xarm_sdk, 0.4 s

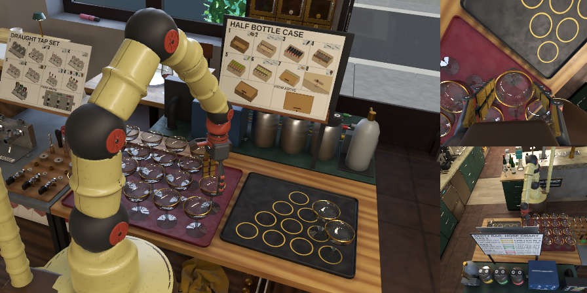R 491 -170 133, 0 0 -100, -82 -57 0, 88. Camera -522 -349 944, 83 14 -54, 21 -98 7
arm.set_servo_cartesian([490.8, -170.0, 132.9, 180.0, 0.1, -55.4])
arm.set_gripper_position(568)

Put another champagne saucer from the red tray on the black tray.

arm.set_servo_cartesian([475.8, -248.4, 160.8, 179.9, 0.1, -55.4])
arm.set_gripper_position(541)
